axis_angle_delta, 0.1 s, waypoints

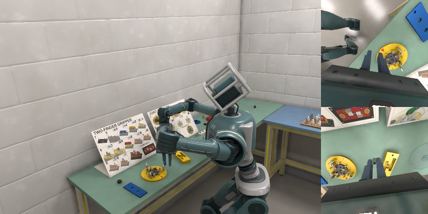R 441 -149 123, -1 -1 -100, -44 -90 1, 12. L 370 108 119, 0 0 -100, 100 -1 0, 19. Base. Camera 63 1309 861, 25 -92 -31, -97 -24 -6

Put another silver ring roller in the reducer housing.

right position: 4.0 10.3 -0.3; rotation: -0.03 -0.27 0.96 1.9; gripper: 0.0
left position: 0.0 0.0 0.0; rotation: -0.72 0.69 0.00 0.2
base: 0.0 0.0 0.0
